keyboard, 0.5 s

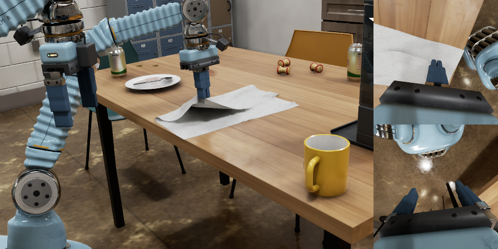R -213 232 743, 0 100 0, 21 0 98, 94. L 16 343 1154, 5 100 -6, -82 0 -57, 2. Camera 439, -3 35 94, 100 8 0

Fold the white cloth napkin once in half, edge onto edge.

L> a23 f44 s42 i3 e4 j2
